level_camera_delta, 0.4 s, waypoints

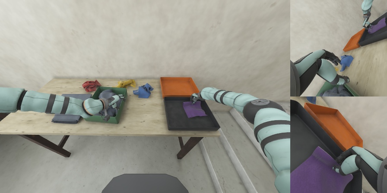R 384 588 527, -1 100 -6, -1 6 100, 1, tips 13 32 103, 18 46 105, 3 46 105. L -152 464 404, 25 90 35, -52 43 -74, 48, tips 13 -9 104, 17 -70 105, 4 -70 105. Base. Head 0 40. Camera 1426, 0 70 71, 100 0 0

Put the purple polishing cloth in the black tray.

R500507508500501500499t501509497i499494498m500498499 L500500500500500500499t500500500i500500500 B500500500
